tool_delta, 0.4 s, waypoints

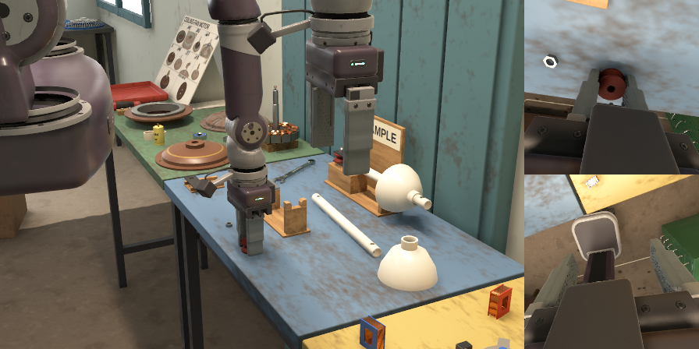R 83 235 712, 0 100 0, 27 0 -96, 94. L -33 534 1073, 0 100 0, 41 0 -91, 33. Camera 1368, -1 35 94, 100 2 0

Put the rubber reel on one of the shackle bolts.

R500500500500500500500 L500500497500500500467
